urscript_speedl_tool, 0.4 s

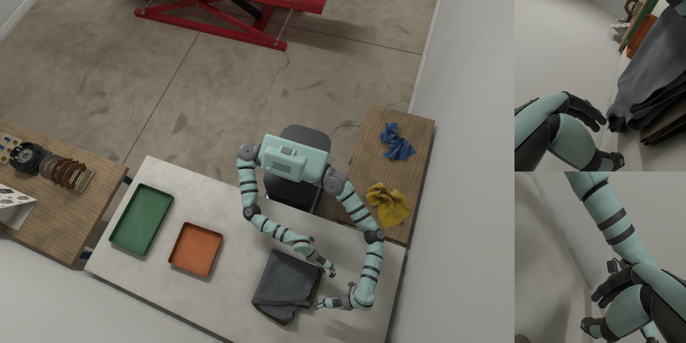R 184 1474 45, 18 83 -52, 83 -42 -38, 22, tips 12 22 104, 17 57 105, 4 57 105. L 148 1483 -100, -44 85 -28, 89 46 -1, 40, tips 13 -13 104, 18 -66 105, 3 -66 105. Base. Camera 1580, -9 93 36, 99 10 0

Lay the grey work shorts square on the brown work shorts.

speedl(in_tool([-0.001, -0.002, -0.002, 0.00, 0.00, 0.00]), a=5) # right
rq_move(182) # right
set_thumb([0.000, 0.000, 0.000]) # right
set_index([0.000, 0.000, 0.000]) # right
set_middle([0.000, 0.000, 0.000]) # right
speedl(in_tool([-0.001, 0.000, 0.000, 0.00, 0.00, 0.00]), a=5) # left
rq_move(127) # left
set_thumb([0.000, 0.000, 0.000]) # left
set_index([0.000, 0.000, 0.000]) # left
set_middle([0.000, 0.000, 0.000]) # left
set_base([0.000, 0.000, 0.000])
